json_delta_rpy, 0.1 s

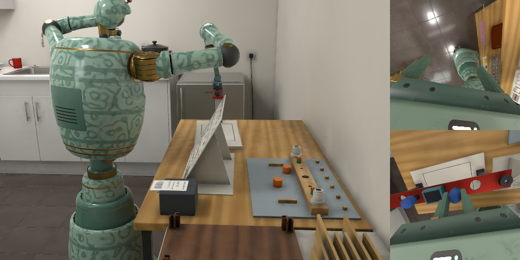R 498 -287 305, 12 -13 -98, -84 -54 -4, 27. L 394 295 369, 0 0 -100, 0 -100 0, 110. Base. Camera -1115 -1269 609, 79 55 -28, 56 -82 -2

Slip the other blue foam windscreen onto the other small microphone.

{"right": {"position": {"x": -0.7, "y": -0.3, "z": -2.2}, "grip": 0.01}}
